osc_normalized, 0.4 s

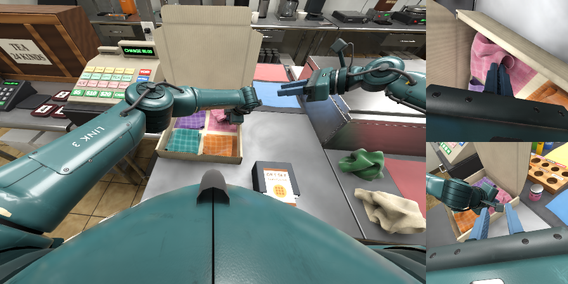R 529 -232 234, 49 73 -48, 83 -55 0, 30. L 606 -75 46, 51 17 -84, -85 -3 -53, 2. Base. Head 0 52. Camera 104 0 498, 62 0 -79, 0 -100 0

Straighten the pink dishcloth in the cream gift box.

[0.000, 0.000, 0.000, 0.000, 0.000, 0.000, 0.46, -0.055, 0.005, -0.068, 0.022, -0.028, 0.008, 1.00, 0.000, 0.000, 0.000, 0.000, 0.000]
